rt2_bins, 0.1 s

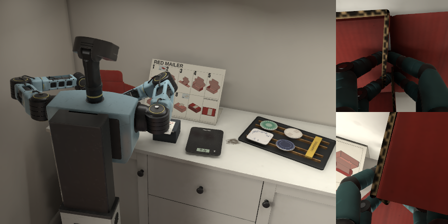R 532 36 72, 86 -6 -51, -7 97 -25, 14, tips 19 -10 130, 19 20 129, -19 3 130, -19 -8 134. L 498 254 16, 2 1 -100, -1 100 1, 0, tips 18 -1 126, 19 -14 128, -19 -5 129, -19 8 130. Base. Camera -1089 -471 1056, 85 14 -51, 17 -99 1

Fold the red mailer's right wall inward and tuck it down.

0 128 128 128 128 128 128 223 128 129 128 128 128 128 128 128 128 128 130 127 128 128 128 128 128 128 255 128 128 128 128 128 128 128 128 128 128 128 128 128 128 128
